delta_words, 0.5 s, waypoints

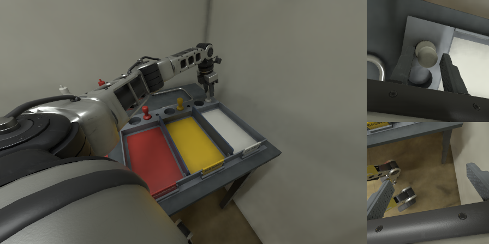R 354 183 53, -25 84 49, 89 0 45, 110. L 138 327 602, 25 96 12, 44 0 -90, 39. Base. Head 42 42. Camera 1237, 0 67 74, 100 0 0

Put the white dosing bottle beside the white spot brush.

R right 0 L up 12 away 1 open 16 B500500500
